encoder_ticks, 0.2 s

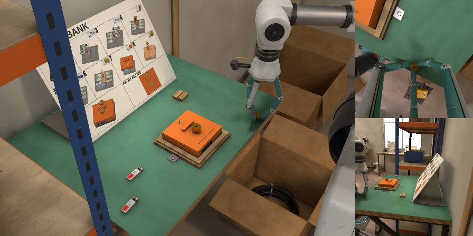R joints 112 96 -106 125 -92 91 -56, 335 -390 868, 0 0 -100, -9 -100 0, 19, tips 0 -15 198, 14 8 199, -14 8 199. Torso joints 279. Camera 94 429 1582, 40 -63 -66, -85 -53 -1
3320,3145,842,3474,1007,3086,1414,19,0,-15,198,14,8,199,-14,8,199,279

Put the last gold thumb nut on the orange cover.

3322,3145,845,3475,1010,3090,1416,4,0,-9,196,5,3,195,-4,2,195,279
